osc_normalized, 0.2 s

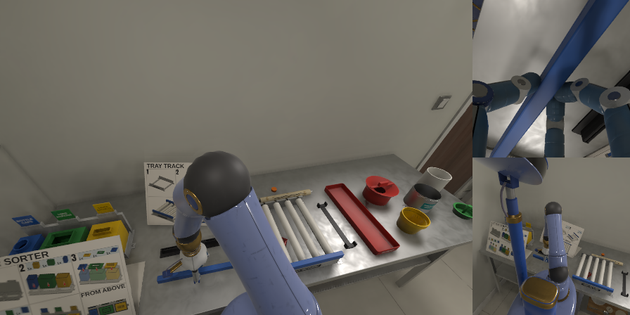R 357 196 85, 0 0 -100, 100 -1 0, 10, tips 0 -19 146, 6 8 141, -6 8 142. Base. Camera 24 132 828, 77 -18 -61, -23 -97 0

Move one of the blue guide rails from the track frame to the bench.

[-0.023, 0.206, -0.118, 0.000, 0.000, 0.000, 1.00, 0.000, 0.000, 0.000, 0.000, 0.000, 0.000, -0.005, -0.007, 0.003, 0.000, 0.000, 0.000]
